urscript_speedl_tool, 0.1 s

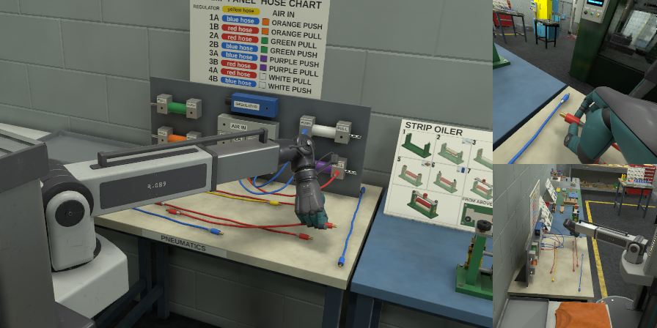R 239 670 1198, 40 92 -2, -18 6 -98, 0, tips 19 36 104, 19 59 103, 7 31 71, -8 28 65, -17 31 56. Base. Camera 719, 2 38 93, 100 -4 0

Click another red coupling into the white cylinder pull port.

speedl(in_tool([0.065, -0.154, -0.095, 0.47, -0.08, -0.95]), a=5)
rq_move(255)
set_thumb([0.003, 0.029, -0.020])
set_index([0.000, -0.018, -0.019])
set_middle([0.000, 0.000, 0.000])
set_ring([0.000, 0.000, 0.000])
set_little([0.000, 0.000, 0.000])
set_base([0.000, 0.000, 0.00])
